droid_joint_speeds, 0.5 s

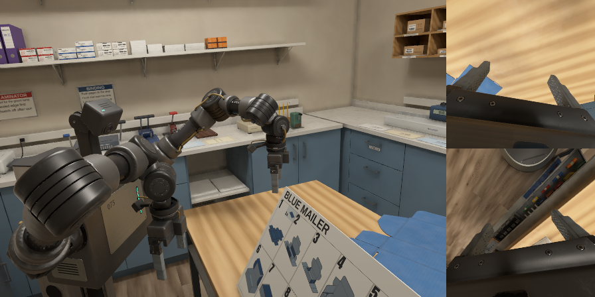R joints 131 27 -92 134 -75 38 -158, 354 -156 123, 0 0 -100, 0 100 0, 110. L joints 132 21 -124 78 -84 41 137, 576 263 153, 0 0 -100, 0 100 0, 110. Torso joints 605. Base. Camera 677 -742 594, -26 92 -29, 96 25 -8

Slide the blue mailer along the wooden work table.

[0.12, -0.02, -0.08, 0.01, 0.04, -0.07, 0.03, 0.00, -0.05, -0.06, -0.03, -0.06, 0.17, -0.04, -0.01, 0.00, -0.001, 0.000, 0.000, 0.000]
